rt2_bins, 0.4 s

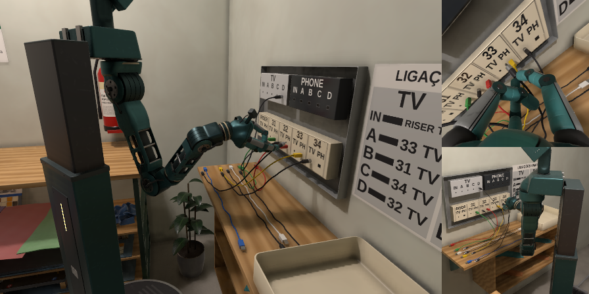R 309 -463 249, 61 -70 -38, -55 -2 -84, 17, tips 0 30 107, 9 5 151, -8 5 151. Base. Camera -421 -826 493, 75 60 -30, 63 -78 1

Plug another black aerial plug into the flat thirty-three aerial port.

0 162 133 118 197 141 137 252 128 128 128 128 128 128 128 128 128 128 128 128
